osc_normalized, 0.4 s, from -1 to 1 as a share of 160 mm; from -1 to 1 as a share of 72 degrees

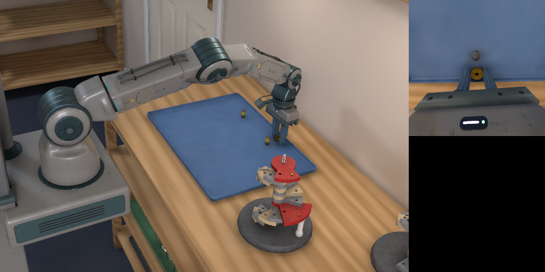R 743 53 21, 0 0 -100, -5 100 0, 29. Base. Camera -186 -1152 1024, 40 73 -56, 89 -46 3

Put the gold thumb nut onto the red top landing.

[-0.031, -0.050, 0.309, -0.001, -0.001, 0.045, 0.57, 0.000, 0.000, 0.000]
